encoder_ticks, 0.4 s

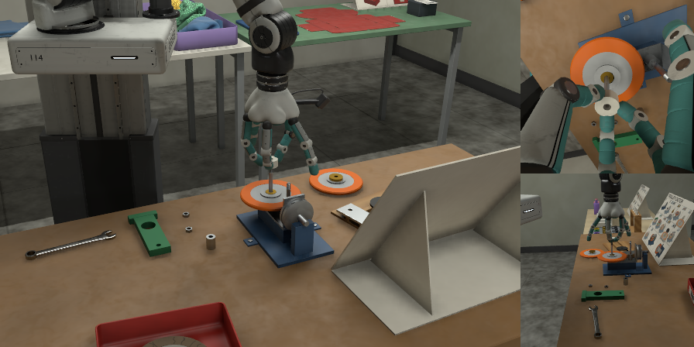R joints -58 38 107 0 36 107, 334 437 144, 0 0 -100, 65 -76 0, 21, tips 0 -18 146, 89 -29 145, 11 15 146, -11 15 146, -89 -29 145. Torso joints 861. Camera 1439 381 664, -89 3 -45, 3 100 1
1391,2477,3263,2051,2452,3263,21,0,-18,146,89,-29,145,11,15,146,-11,15,146,-89,-29,145,861

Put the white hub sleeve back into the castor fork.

1390,2482,3264,2051,2446,3263,7,0,-7,140,89,-29,145,3,7,140,-4,7,140,-89,-29,145,861
